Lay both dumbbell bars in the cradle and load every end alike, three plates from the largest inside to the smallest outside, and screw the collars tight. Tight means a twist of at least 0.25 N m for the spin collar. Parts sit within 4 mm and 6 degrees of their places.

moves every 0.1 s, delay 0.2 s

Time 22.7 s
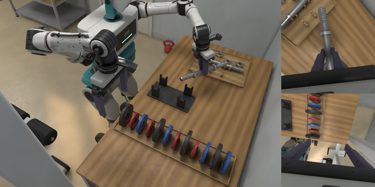C549 R470660377500600500448500414128e407614411 L580709466523597499545489412025e558652541

L476494477497483499500e488496473
L476495478498484499500e486496473
L475496478498484499500e485497473
L475496477497483499500e483498473
L477497478497484499500e482499474
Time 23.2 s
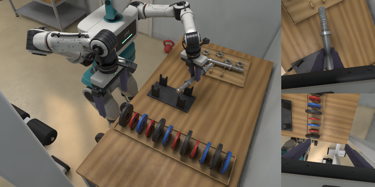C549 R470660377500600500448500414128e407614411 L567708454524597504572485432025e551651526

L482500483498488499500e485501479
L487504489498491499500e491502486
L492510494499495499500e497505493
L496514497e500507496
L497514499e501506499
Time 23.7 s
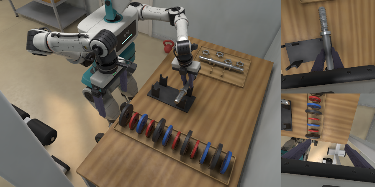C549 R470659377500600500448500414128e407614411 L558711445524597506585482450025e544653516

L499511501e501505500
L500503501e501502500
L499498501
hold
hold
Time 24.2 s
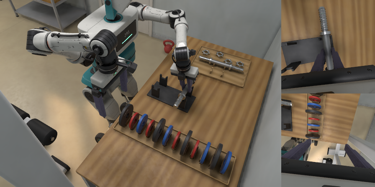C549 R470659377500600500448500414128e407614411 L557717445524597505585482450025e545655516

hold
L499497501500499500500
L499500501
L499502501
L499502500
